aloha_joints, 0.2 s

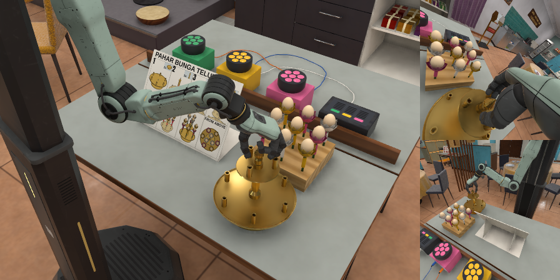R joints 70 8 110 18 -86 -28, 332 -451 255, -1 0 -100, 79 -62 0, 46, tips 20 24 149, 31 88 150, 9 89 150, -13 48 80. Torso joints 837. Base. Camera -371 -978 1060, 52 54 -66, 72 -69 0
[1.215, 0.147, 1.923, 0.314, -1.502, -0.480, 0.40, 0.020, 0.024, 0.149, 0.031, 0.088, 0.150, 0.009, 0.089, 0.150, -0.013, 0.048, 0.080, 0.837, 0.000, 0.000, 0.000]

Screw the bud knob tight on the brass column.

[1.277, 0.226, 1.818, 0.509, -1.619, -0.803, 0.40, 0.020, 0.023, 0.149, 0.031, 0.088, 0.150, 0.009, 0.089, 0.150, -0.013, 0.048, 0.080, 0.837, 0.000, 0.000, 0.000]
